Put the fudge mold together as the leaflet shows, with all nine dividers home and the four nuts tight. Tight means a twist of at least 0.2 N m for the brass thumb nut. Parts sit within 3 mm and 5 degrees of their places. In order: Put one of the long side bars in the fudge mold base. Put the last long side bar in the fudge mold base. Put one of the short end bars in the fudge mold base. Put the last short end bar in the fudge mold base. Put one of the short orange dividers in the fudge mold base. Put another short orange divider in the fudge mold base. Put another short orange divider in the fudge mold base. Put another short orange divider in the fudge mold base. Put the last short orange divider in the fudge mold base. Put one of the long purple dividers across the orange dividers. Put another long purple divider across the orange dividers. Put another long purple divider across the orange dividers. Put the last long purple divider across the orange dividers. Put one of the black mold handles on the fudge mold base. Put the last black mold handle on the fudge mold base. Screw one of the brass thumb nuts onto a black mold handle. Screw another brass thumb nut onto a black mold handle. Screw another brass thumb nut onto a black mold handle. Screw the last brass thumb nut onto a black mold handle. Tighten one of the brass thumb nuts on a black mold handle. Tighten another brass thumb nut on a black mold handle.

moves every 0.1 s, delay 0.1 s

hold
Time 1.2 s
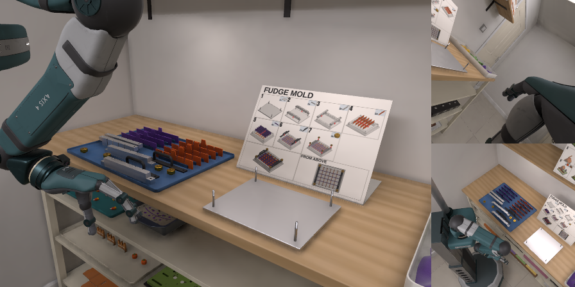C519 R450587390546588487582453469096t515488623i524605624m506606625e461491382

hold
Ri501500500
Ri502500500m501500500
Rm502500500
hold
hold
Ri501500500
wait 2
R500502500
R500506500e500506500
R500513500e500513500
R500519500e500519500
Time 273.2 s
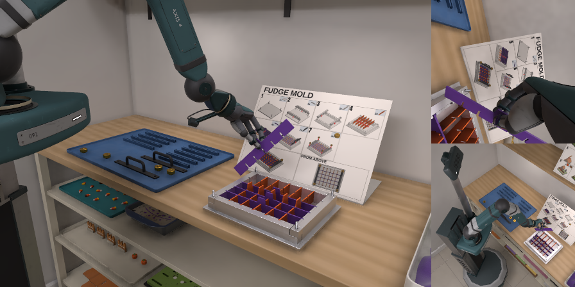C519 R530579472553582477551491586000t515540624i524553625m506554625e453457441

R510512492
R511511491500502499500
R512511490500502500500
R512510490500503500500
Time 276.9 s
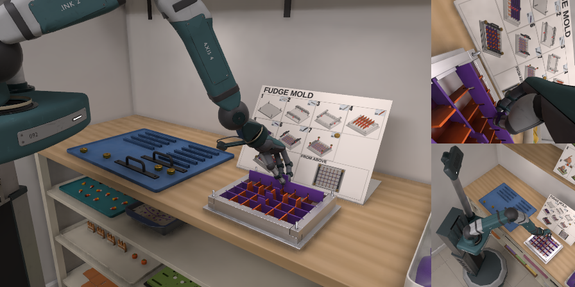C519 R545597460536589471566497575000t514540624i524553625m506554625e466474437

hold
R499503500
R499507499501501499500
R499508500
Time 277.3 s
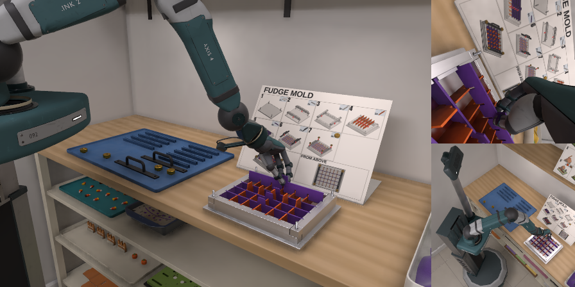C519 R545599460537589471566497575000t514540624i524553625m506554625e467475437

R499506500
R500503500
hold
hold
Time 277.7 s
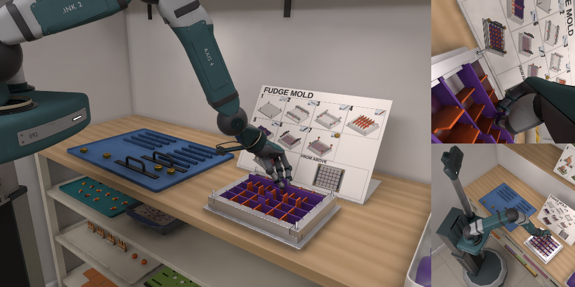C519 R545600459537589472567496574000t514540624i524553625m506554625e467477437

hold
Rt500506498i499497499m500497498
Rt501500500i500499500m500499500
Rt500498500i500502500m500502500
Rt500496500i500504500m500505500
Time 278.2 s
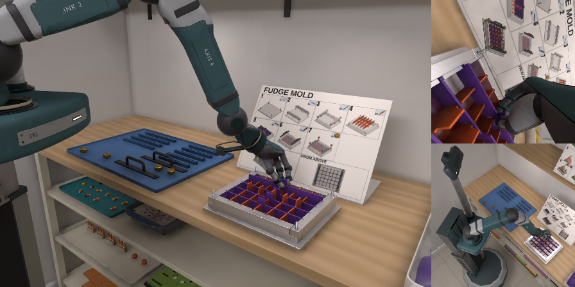C519 R545600459537589472567496574001t515538624i524553625m506555625e467477437

Ri500504500
hold
R500499500i500502500
hold
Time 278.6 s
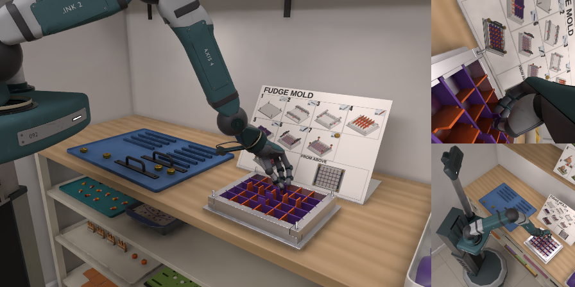C519 R545600459537589472567496574008t514535624i524557625m506559625e467477437

Ri500502500
Rt501499500
R500497499
R499492499
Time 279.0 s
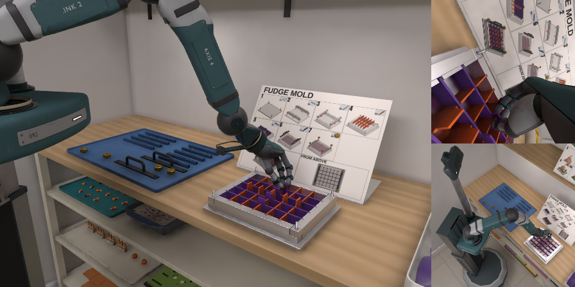C519 R545600459537589472567496574009t515535624i524559625m506559625e467476437

R499484499
R499478500i500501500
R500479500
R500489500
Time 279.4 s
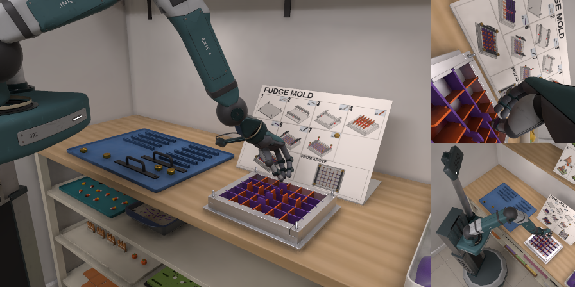C519 R545592459537588472567496575010t515535624i524559625m506559625e464470436

hold
hold
hold
R493495505501500503500
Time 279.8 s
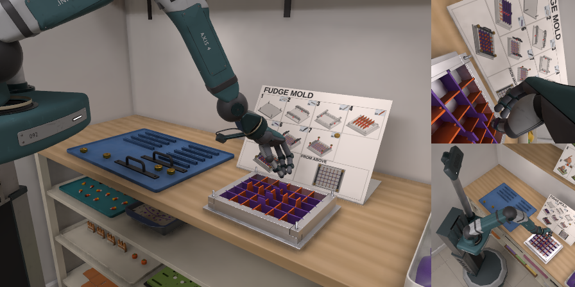C519 R545591459537589472567496574010t515535624i524560625m506559625e464470436

R484490512502501505500t500498500i500501500m500501500
R470490522503501509500
R459494530503500513500m500502500
R456498533503501514500
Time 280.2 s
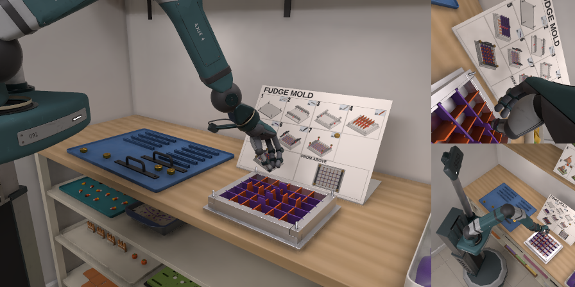C519 R533588468526593475567502574012t515533624i524560625m506560625e459463439

R456500533502501514500t500499500i500501500m500502500
R455500534501501515500
R454500536500501515500t500498500i500502500
R454501536500501514500
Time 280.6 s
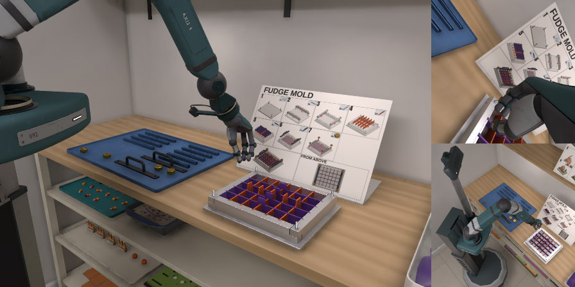C519 R514588481506597476567514573015t515532624i524561625m506562625e452459446

R454502535499500513500m500501500
R454502536498500513500
R453502537497500513500t500499500i500501500m500502500
R453503537496500513500
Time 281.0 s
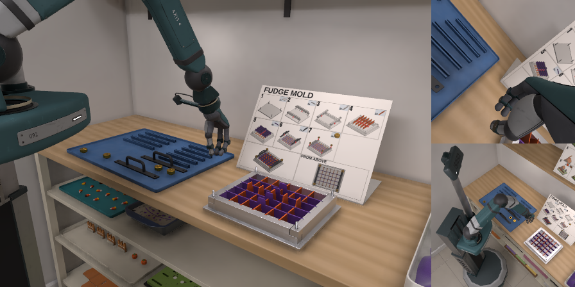C519 R494589495488596473563528572017t515531624i524563625m506563625e446458455

R454503538495501512500t500498500i500502500
R455502538494501512500
R455502537493500511500m500501500
R456502536493500509500
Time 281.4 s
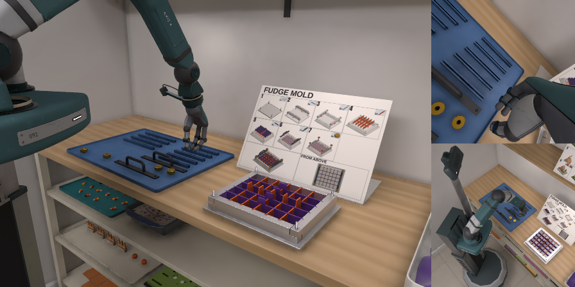C519 R475590510472590465557544569020t515529624i524565625m506564625e439461465

R457503534492500508500t500499500i500501500m500501500
R461503531492500507500m500501500
R465504527493500506500
R475506518495500504500
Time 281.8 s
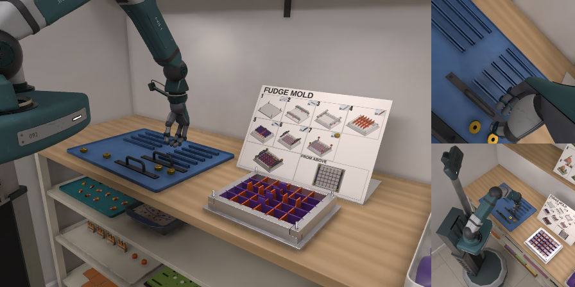C519 R458591523463582456552558563022t515528624i524565625m506565625e433467474

R486507510497500502500
R495505503
R499502501
hold
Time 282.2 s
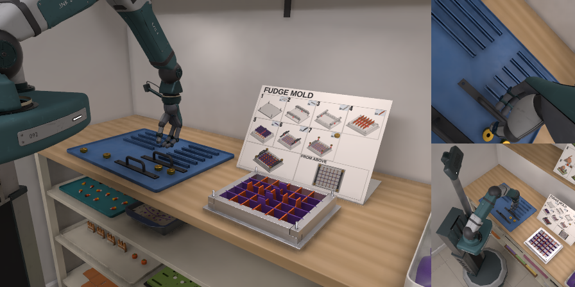C519 R454593525462580454551560562022t515528624i524565625m506566625e431470477

hold
R500507500
R499514500
R499517500
R500515500
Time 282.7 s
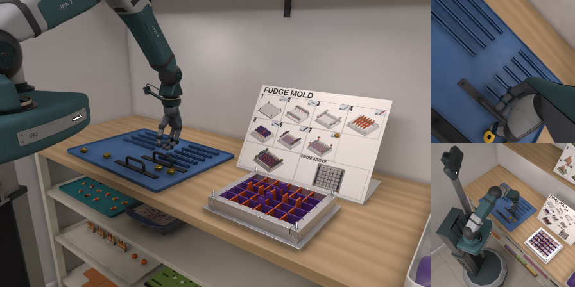C519 R454597526462580453551560562022t515528624i524565625m506566625e432473479

R500515499
R501513499t500504500i500496500m500495500
R501509499
hold
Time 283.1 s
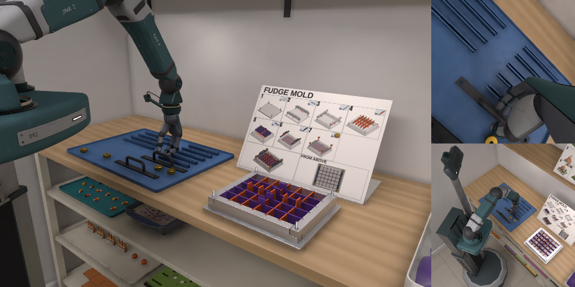C519 R454603525462580453551560562019t515530624i524564625m506564625e433477480

Rt500503500i500496500m500495500
Rt500503500i500496500m500495500
Rt500503500i500496500m500495500
R500500500t500503500i500496500m500495500
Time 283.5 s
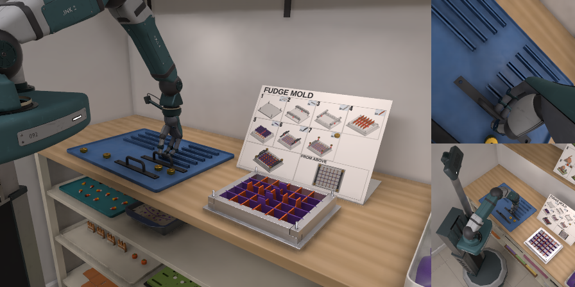C519 R454603525462580454551560562010t515534624i524559625m506558625e433477480

Rt500501500i500496500m500499500
Rt500499500i500496500
Ri500495500m500501499
Rt501506499i499499500m500496499
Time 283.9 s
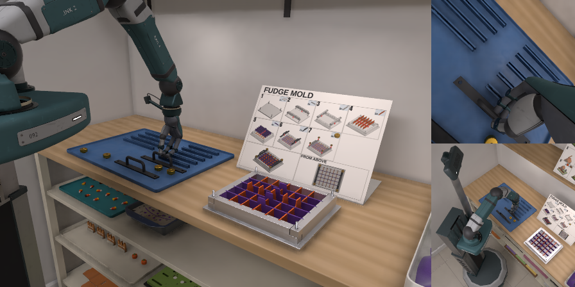C519 R454603525462580454551560562008t515533624i524556626m506556626e433477480

Rt501512497i499498498m500494498
R500499500t502516495i498496497m499492497
R500499500m499494497
R500499500t501513496i499494498m499493497
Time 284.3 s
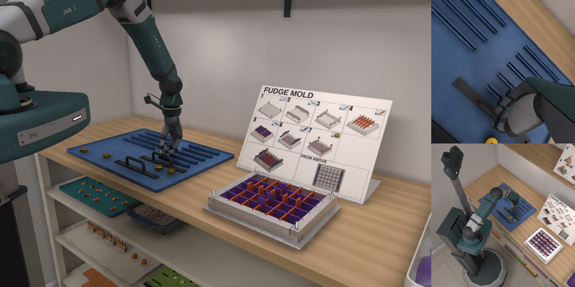C519 R454603525462580454551560562005t515535624i523555625m506555625e433477480

hold
hold
R500494500
R500487500
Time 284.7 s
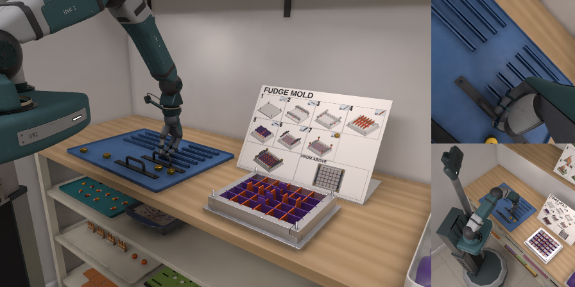C519 R454603525462580454551560562004t515536624i524555625m506555625e433476480

R500481500
R501479499500501500500
R507479497500504500500
R516480492500509500500
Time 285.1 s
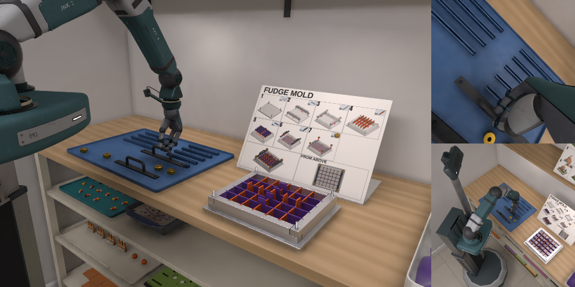C519 R455595525461580454552560561004t515536624i524555625m506555625e432470477

R530479484500517500500
R542479476500525500500
R546483469499528501500
R545488466500529501500
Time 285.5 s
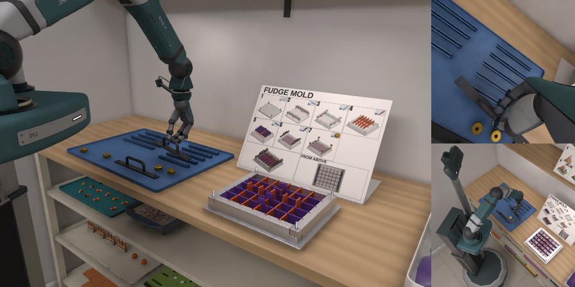C519 R468587518450580467567560545004t515536624i524555625m506555625e439465468

R542492463500529500500
R540495461500529500500
R538498458500529500500
R538500457500530500500
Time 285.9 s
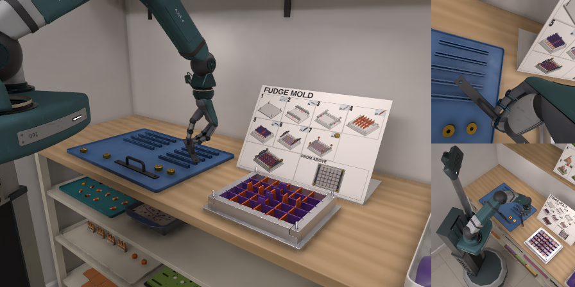C519 R485584503441580490579560513004t515536624i524555625m506555625e447463458

R536500457500529500500
R536501456500529500500
R535501454500529500500
R534500453500529500500
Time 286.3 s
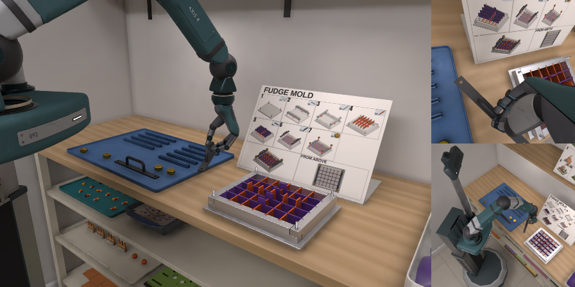C519 R501584486442580516577560478004t515536624i524555625m506555625e454463447

R530500454500527500500
R526502458500525500500t500512496i499495498m500493496
R518506472500517500500
R509509486500508500500
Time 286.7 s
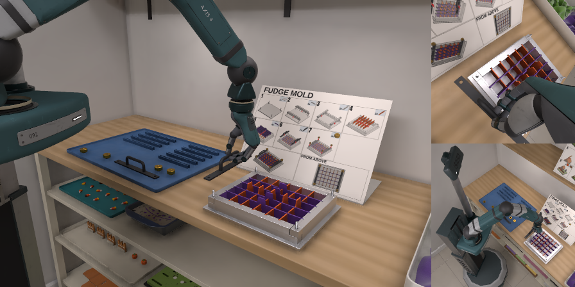C519 R513585469452580537563560451004t515535624i524555625m506554625e459464438

R503507496
R501502500500501500500
R500500500
hold
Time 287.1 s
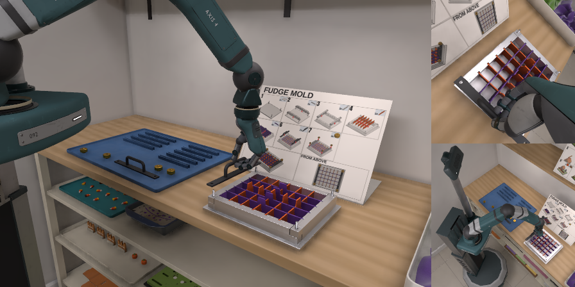C519 R515587467454580539561560448004t515535624i524555625m507554625e460465437

R500501500500499499500
R501503498500498499500
R501506496500496499500
R500508497500497499500
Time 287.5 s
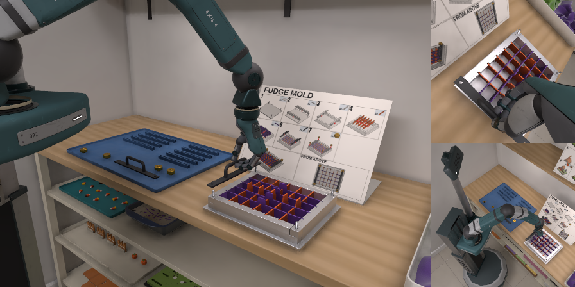C519 R515588466453580538562560450004t515535624i524555625m507554625e461466437

R499507499
R499504500
hold
hold
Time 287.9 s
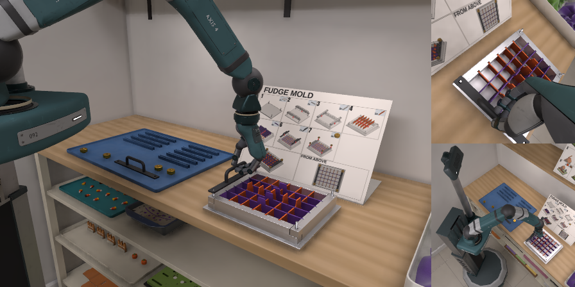C519 R515590466453580537564560451004t515535624i524555625m507554625e462467437

hold
R500504500
R500508499
R500509499
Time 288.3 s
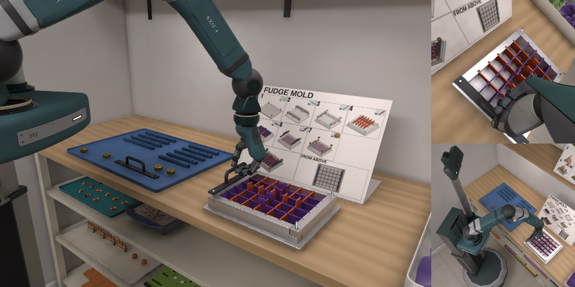C519 R515592466453580537564560451004t515535624i524555625m507554625e462468437

R501508500500501500500
R500505500
hold
hold
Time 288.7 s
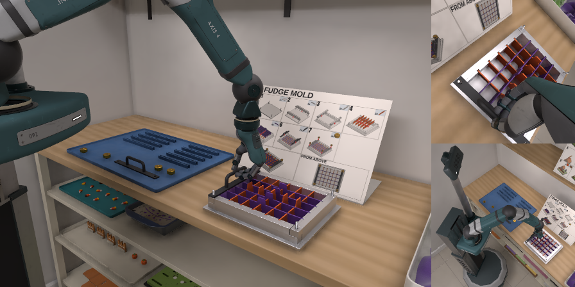C519 R515594466454580538563560451004t515535624i524555625m507554625e463469438

R500500500
hold
hold
hold
R500500500
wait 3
Rt500513496i499497499
Rt500506499i500498500m499497499
R500501500t500499500i500501500m500501500
Rt500497500i500502500m500502500
Rt500496500i500504500m501504500
Rt500496500i500505500m500505500
hold
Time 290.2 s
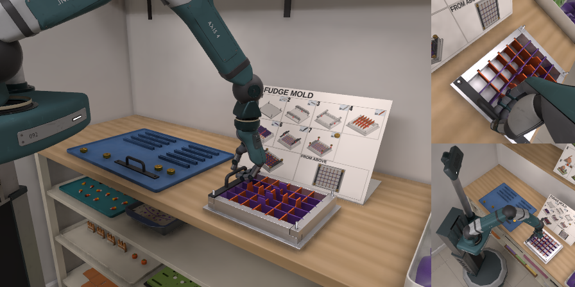C519 R515594466454580538563560451012t515531625i524558625m507558625e463469438

Rt500499500i500503500m500504500
Rt500501500i500503500m500503500
Rm500503500
hold
R500496500
